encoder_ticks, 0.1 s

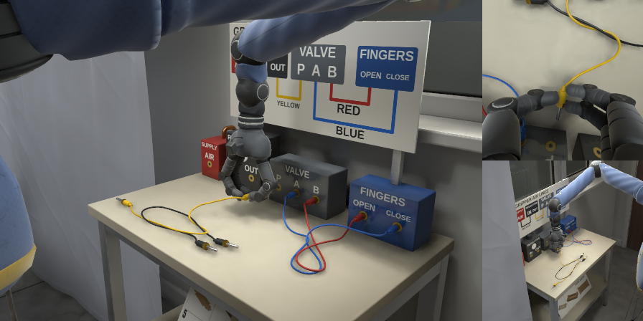R joints 102 40 -116 106 -70 7 80, 722 -223 42, -6 2 -100, 25 97 1, 8, tips 0 -17 158, 15 14 159, -15 13 159. Torso joints 606. Camera -192 -627 447, 87 40 -29, 42 -91 -1
3203,2498,733,3258,1247,2124,2956,8,0,-17,158,15,14,159,-15,13,159,606

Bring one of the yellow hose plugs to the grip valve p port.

3201,2497,731,3247,1247,2125,2948,0,0,-9,154,15,7,156,-15,7,157,606
